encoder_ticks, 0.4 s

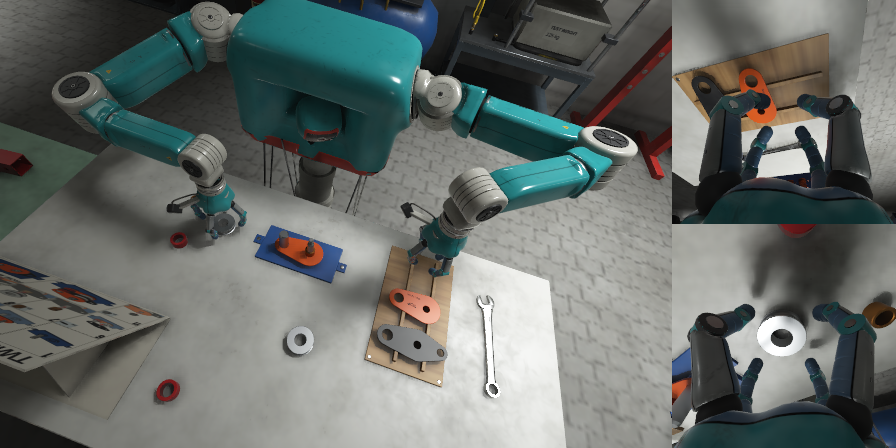R joints 67 44 -68 120 77 -92 -103, 357 -134 29, 0 0 -100, -98 -18 0, 82, tips 0 -48 123, 47 0 123, 0 47 123, -47 0 123. L joints 55 92 -46 131 -81 88 -94, 334 360 133, 0 0 -100, -84 -54 0, 43, tips 0 28 123, 28 0 123, 0 -28 123, -28 0 123. Torso joints 431. Base. Camera 721 198 703, -57 -7 -82, -31 94 13
2815,2548,1274,3414,2921,998,876,82,0,-48,123,47,0,123,0,47,123,-47,0,123,2672,3094,1527,3536,1124,3053,980,43,0,28,123,28,0,123,0,-28,123,-28,0,123,431,0,0,2048

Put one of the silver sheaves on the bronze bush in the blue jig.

2799,2541,1258,3406,2896,1012,872,82,0,-48,123,47,0,123,0,47,123,-47,0,123,2672,3094,1527,3536,1124,3053,980,43,0,28,123,28,0,123,0,-29,123,-29,0,123,431,0,0,2048
